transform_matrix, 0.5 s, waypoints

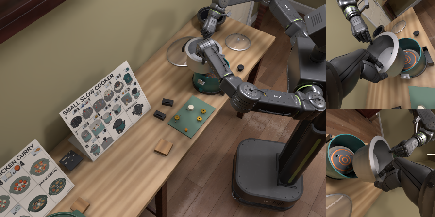R 553 -206 259, 42 4 -91, -8 100 0, 4, tips 13 27 104, 14 49 106, 6 38 53, -9 36 47, -18 35 43. L 540 -34 260, 8 1 -100, -9 100 0, 4, tips 14 -27 104, 15 -48 106, 6 -38 53, -9 -36 47, -18 -35 42. Base. Camera 510 1132 1399, 12 -59 -80, -98 -19 0
right matrix: -0.904 -0.080 0.420 0.553 -0.072 0.997 0.036 -0.206 -0.422 0.002 -0.907 0.259; gripper: 0.004; thumb: 0.013 0.027 0.104; index: 0.014 0.049 0.106; middle: 0.006 0.038 0.053; ring: -0.009 0.036 0.047; little: -0.018 0.035 0.043
left matrix: -0.993 -0.089 0.084 0.540 -0.088 0.996 0.008 -0.034 -0.084 0.001 -0.996 0.260; gripper: 0.004; thumb: 0.014 -0.027 0.104; index: 0.015 -0.048 0.106; middle: 0.006 -0.038 0.053; ring: -0.009 -0.036 0.047; little: -0.018 -0.035 0.042
base: 0.000 0.000 0.000

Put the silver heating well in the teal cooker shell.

right matrix: -0.904 -0.079 0.419 0.554 -0.072 0.997 0.033 -0.205 -0.421 0.000 -0.907 0.259; gripper: 0.000; thumb: 0.015 0.040 0.100; index: 0.016 0.034 0.100; middle: 0.005 0.038 0.053; ring: -0.008 0.036 0.047; little: -0.018 0.034 0.043
left matrix: -0.993 -0.089 0.082 0.541 -0.089 0.996 0.009 -0.033 -0.082 0.001 -0.997 0.260; gripper: 0.000; thumb: 0.016 -0.041 0.099; index: 0.017 -0.032 0.099
base: -0.059 -0.013 0.000
